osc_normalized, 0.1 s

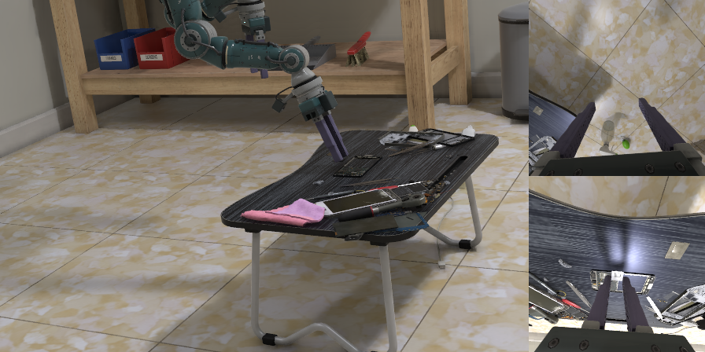R 284 -417 33, 26 -26 -93, 70 71 0, 21. L 241 -6 160, 0 0 -100, 0 100 0, 80. Camera -356 -2141 608, 25 92 -31, 95 -30 -12

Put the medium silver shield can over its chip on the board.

[0.010, -0.031, -0.016, 0.000, 0.000, 0.000, 0.58, 0.000, 0.000, 0.000, 0.000, 0.000, 0.000, -1.00]
